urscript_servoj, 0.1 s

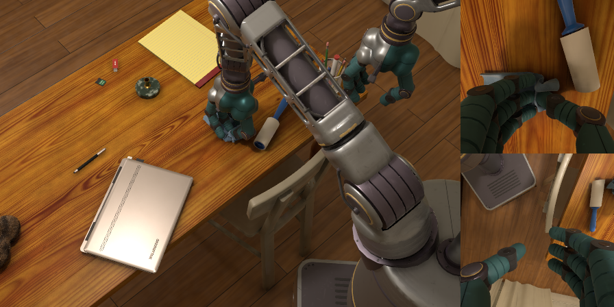R joints -18 41 22 115 -43 46 9, 498 137 276, 1 3 -100, 45 89 3, 46, tips 0 -38 232, 37 35 235, 0 36 234, -37 35 234. L joints 38 42 1 110 -49 22 52, 515 524 27, 1 1 -100, -72 -70 -1, 0, tips 0 12 228, 37 -16 232, 0 -16 233, -37 -14 232. Torso joints 146. Camera -635 497 1679, 54 2 -84, 6 -100 2
servoj([-0.3208, 0.7086, 0.3798, 2.0092, -0.7448, 0.8067, 0.1538]) # right
rq_move(197) # right
set_thumb([0.000, -0.038, 0.232]) # right
set_index([0.037, 0.035, 0.235]) # right
set_middle([0.000, 0.036, 0.234]) # right
set_ring([-0.037, 0.035, 0.234]) # right
servoj([0.6632, 0.7262, 0.0241, 1.9243, -0.8635, 0.3849, 0.9139]) # left
rq_move(255) # left
set_thumb([0.000, 0.012, 0.228]) # left
set_index([0.037, -0.016, 0.232]) # left
set_middle([0.000, -0.016, 0.233]) # left
set_ring([-0.037, -0.014, 0.232]) # left
set_torso([0.146])

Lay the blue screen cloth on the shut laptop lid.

rq_move(198) # right
servoj([0.6654, 0.7247, 0.0283, 1.9242, -0.8594, 0.3907, 0.9093]) # left
set_thumb([0.000, 0.011, 0.227]) # left
set_index([0.037, -0.015, 0.232]) # left
set_middle([0.000, -0.013, 0.232]) # left
set_ring([-0.037, -0.013, 0.232]) # left
